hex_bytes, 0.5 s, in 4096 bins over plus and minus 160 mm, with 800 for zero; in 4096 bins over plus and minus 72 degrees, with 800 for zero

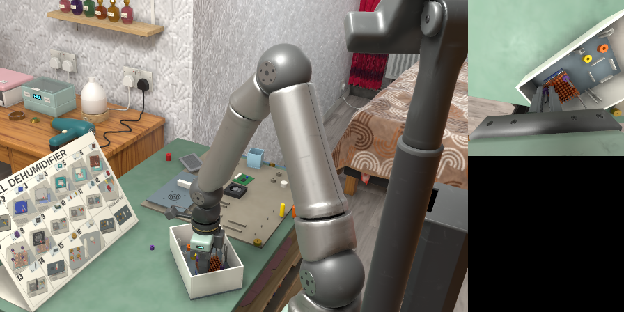R -34 853 995, 0 100 0, 17 0 98, 11. Base. Camera 921, 2 47 88, 100 -5 0

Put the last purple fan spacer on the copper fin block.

7F67FA806804801800C39800800800
